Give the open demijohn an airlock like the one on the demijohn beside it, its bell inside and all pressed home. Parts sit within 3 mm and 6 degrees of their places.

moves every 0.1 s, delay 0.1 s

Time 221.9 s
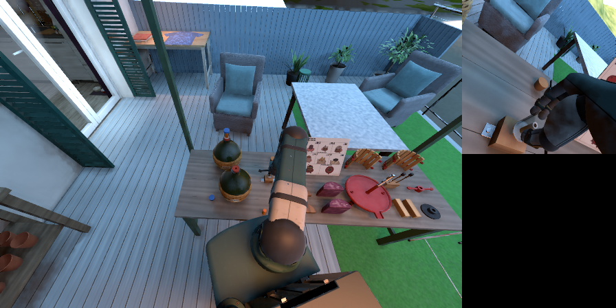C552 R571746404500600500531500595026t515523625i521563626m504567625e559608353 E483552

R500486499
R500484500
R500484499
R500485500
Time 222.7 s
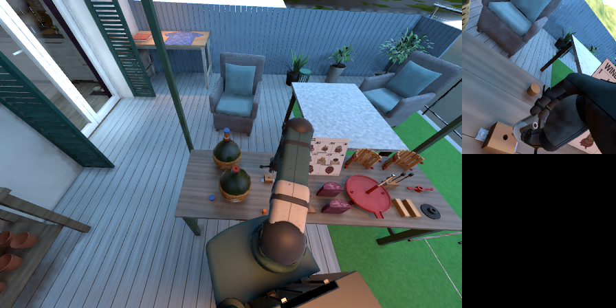C552 R571734403500600500531500595026t515523625i521563626m504567625e559597352 E483552

hold
hold
hold
R499492500
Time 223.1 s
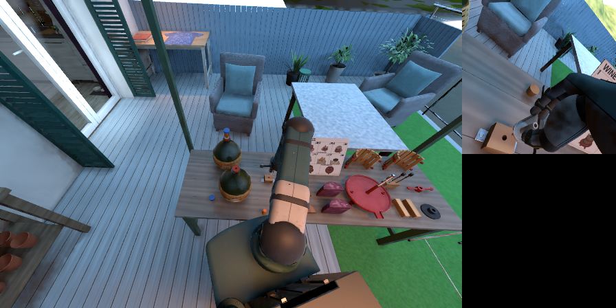C552 R571734403500600500531500595026t514524624i521563626m504567625e559597351 E483552

R499482499
R497471498500499500500
R495464497
R492461497500498500500
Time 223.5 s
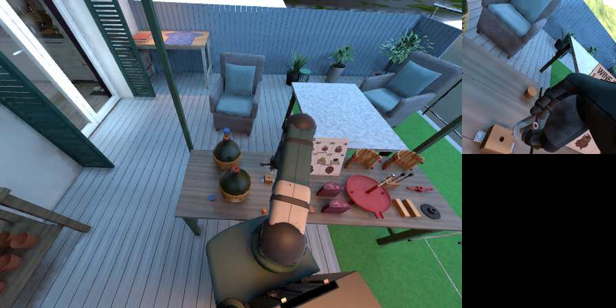C552 R571727403500600500530500595026t514523624i521563626m504567625e558590350 E483552

R490461497t501510498m500496498
R488462496499498500500i500494498m500495498
R487462496499497500500t502511498
R485463495499497500500
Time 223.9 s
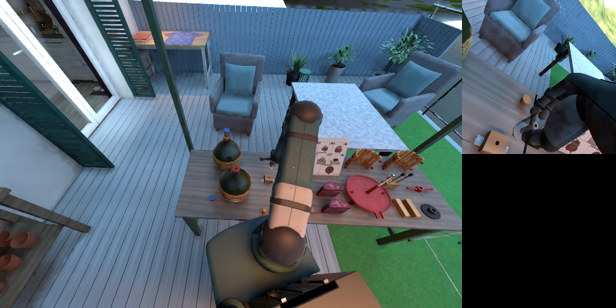C552 R567711402500600500528500596026t514524624i521562625m504567625e554575345 E483552

R483465494499497500500t501511498
R481466493499496500500
R480467493499495500500
R478467492499495500500
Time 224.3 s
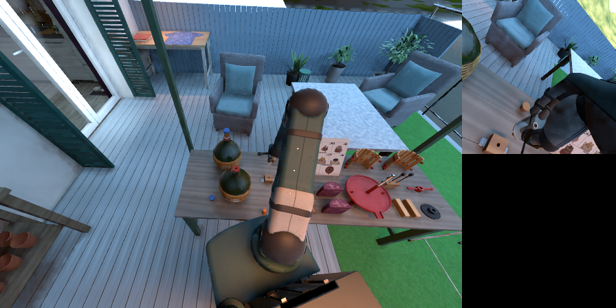C552 R561698399500600500524500597025t515524624i521562625m504567625e549562337 E483552

R477468492499495500500
R474470492499494500500
R471474491499493500500
R468478490500493500500t500509498i500495499m501496499
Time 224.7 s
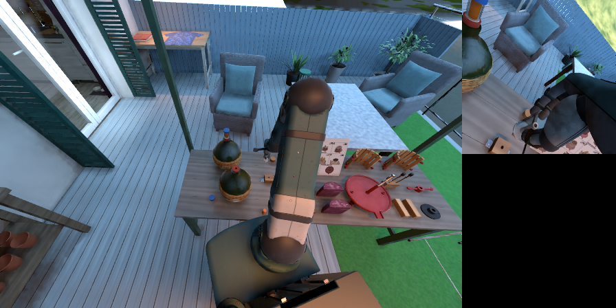C552 R551683396501600499515501599025t515524624i521562625m504567625e543552328 E483552

R465482488500492500500t500511498m501495499
R463486488500491500500
R461489488500491500500t501509498
R460491488500491501500t501510498i499494498
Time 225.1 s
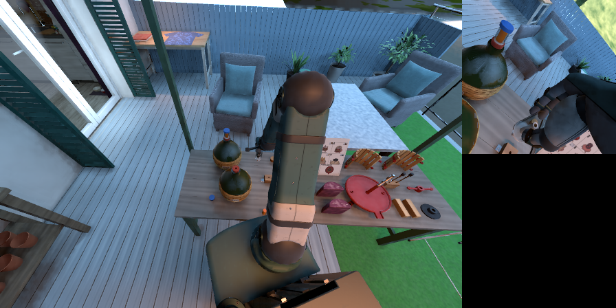C552 R538675391502600499504501600025t515524624i522562626m504567626e537545320 E483552

R460493487499491501500
R460495487499491500500
R461498487500490500500
R465502488500491500500
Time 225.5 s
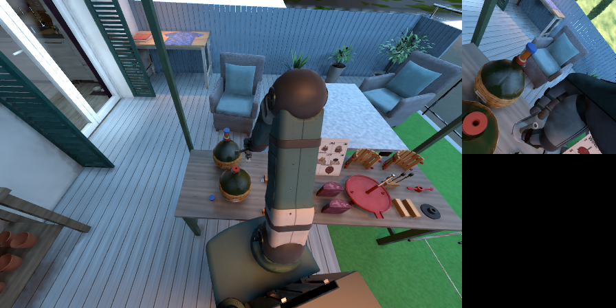C552 R522672386502600499491501600025t515524624i521562625m504567626e530542316 E483552

R470507490500493501500
R477508493500495501500t501509498i500496498
R484507496500496500500t501507499i500497499m500496499
R491504498
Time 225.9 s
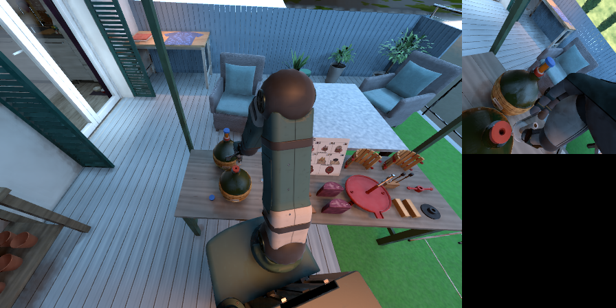C552 R511674382502600499481501598025t515524624i521562625m504567626e526542316 E483552

hold
hold
hold
R499502500500499499500
R499506500501497498500
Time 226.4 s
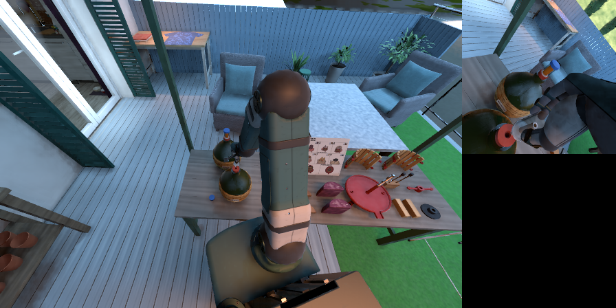C552 R508675382502600499478501598026t515524625i521562625m504567626e525543317 E483552

R498508500501496498500
R498508500501496498500
R499507501501497498500
R500507500501498499500
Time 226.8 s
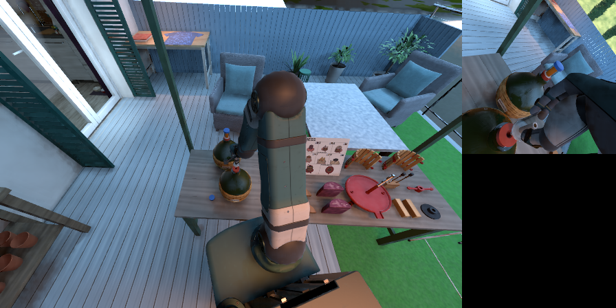C552 R507678382505600501474501596026t515524625i521562625m504567626e524545319 E483552

R500505500
R500503500
R500502500
hold
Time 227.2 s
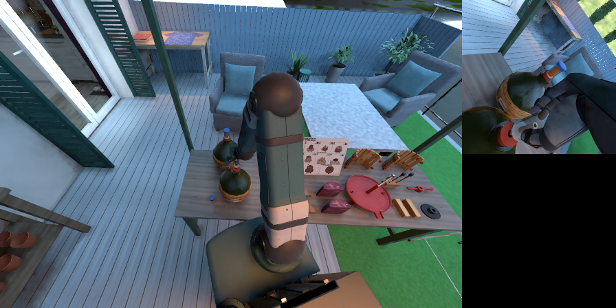C552 R507680382506600502472500596026t515524625i521562625m504567626e523546321 E483552

hold
hold
R500501501500499499500
R500504501
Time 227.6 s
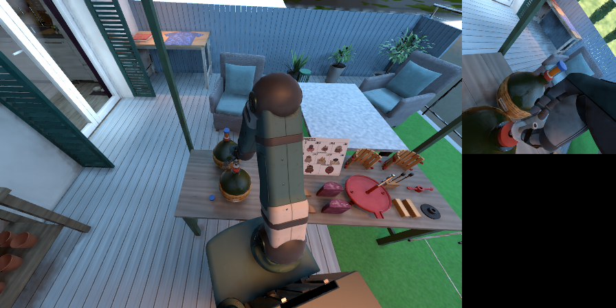C552 R507680382506600502472500596026t515524625i521562625m504567626e523546321 E483552

R500505501501499500500
R500505501
R500505500
R500506500
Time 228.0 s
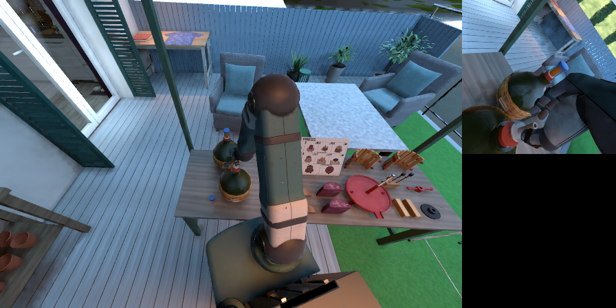C552 R507682382506600502471500596025t515524624i521562625m504567626e523547323 E483552

R500506501
R500505501
R500504501
R500504500
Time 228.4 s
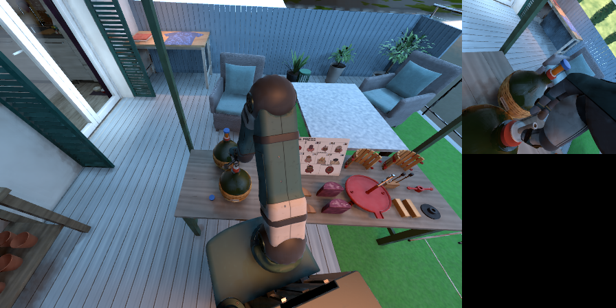C552 R507685382506600502471500596025t515524624i521562625m504567626e522549325 E483552

R500505500
R500505500
R500505500t499508498i500498499m500496497
R500504500
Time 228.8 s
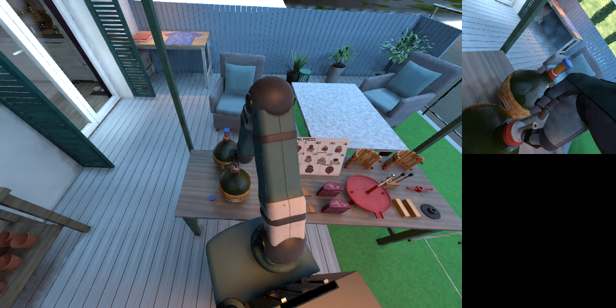C552 R507686382506600502471500596025t515524624i521562625m504567626e522550326 E483552

R500503500
R500503501
R501504501
R500500500t500510498i499496500m500495499
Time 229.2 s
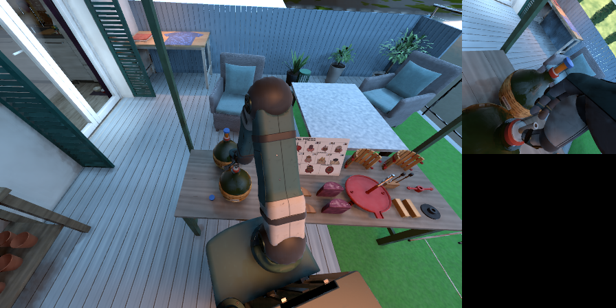C552 R507687382506600502471499596025t515524624i521562625m504566624e522551327 E483552

R500499501t500511498
hold
Ri500495498m500494498
Rt500508498m500493498
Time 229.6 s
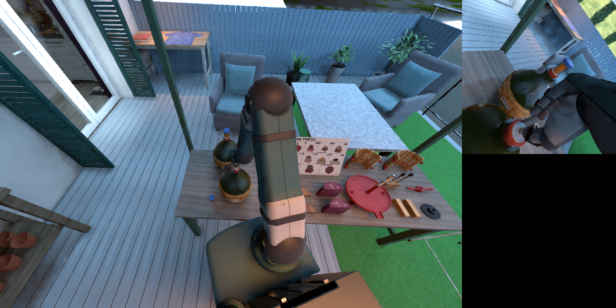C552 R507687382506600503471499596021t515527624i521561625m504566625e522551327 E483552

Ri500496499
Rt500507499i500498500m501495499
Rt499505499i500499500m501496499
Rt500502500m500498500
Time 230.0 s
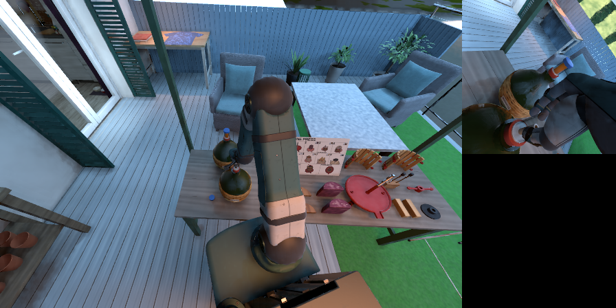C552 R507687382506600503471499596020t515527624i521560625m504565625e522551327 E483552

Rt500500499i500500499m499500500
Rt500498500i500502500m499502500
R501501500t500496500i500505500m500505500
Rt500487500i500517500m500514499
Rt500484500i500518500m501514500
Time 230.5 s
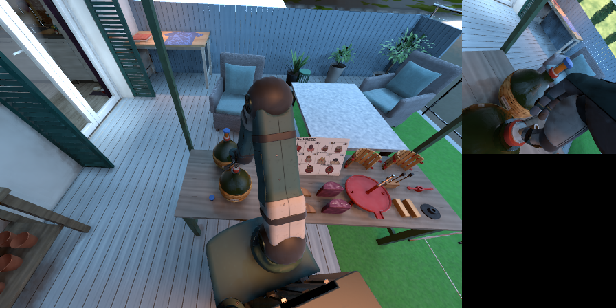C552 R507687382506600503471499596025t516524624i521562625m503567625e522551327 E483552

Rt500489500i500514500
Rt500497500
Rt500501500
hold
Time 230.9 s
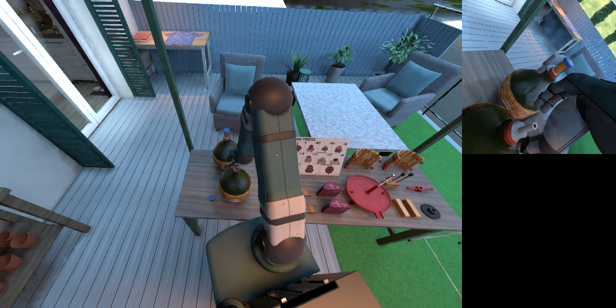C552 R507688382506600503471499596054t515511624i521580625m504581625e522551327 E483552

Ri500501500
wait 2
R500491500
R501482500500500500500
R505473501499502501500
R511471501498506502500
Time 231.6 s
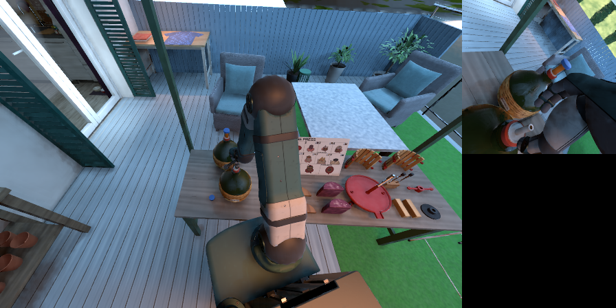C552 R507684382506600503471499596054t515512624i521581625m504581625e523549324 E483552

R521478502498509503500
R530489502499512503500
R537500500499513503500
R540507498500513502500
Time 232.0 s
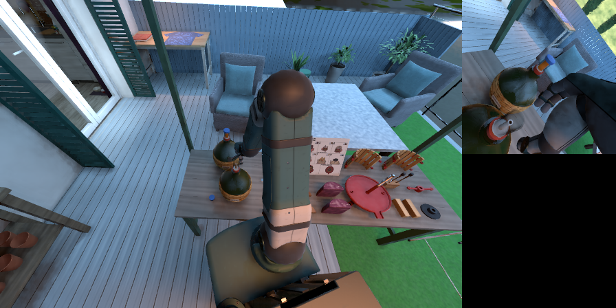C552 R515675383503600500483500598054t515512624i521581625m504581625e527543317 E483552

R541511495500512501500
R540514492500512501500
R537517490500511501500
R534521487500509500500
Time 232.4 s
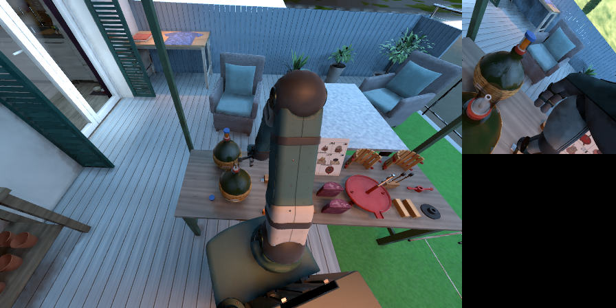C552 R530679381500600500501500600054t515512624i521581625m504581625e534545320 E483552

R530525485500507499500
R526529484500507499500
R523532483500506500500
R521533483500506500500
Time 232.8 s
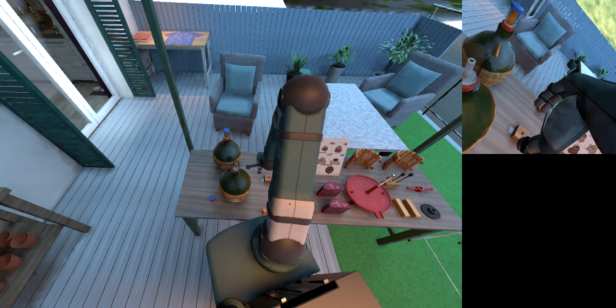C552 R542689375500600500512500599054t515512624i521581625m504581625e540550327 E483552

R517533483500505500500
R514533482500505500500
R512534481500504500500
R510534480500504500500
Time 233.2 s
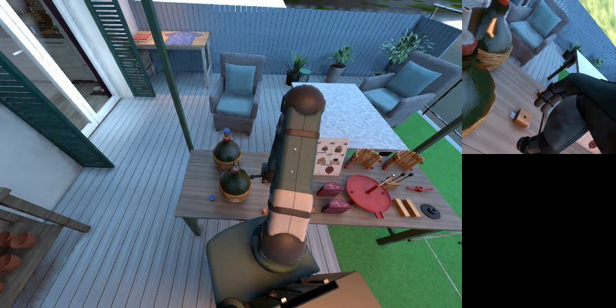C552 R549703368499600500520501598054t515512624i521581625m504581625e546562337 E483552

R509533478500504500500
R508531476500504500500
R507531474500504500500
R506532473500504500500
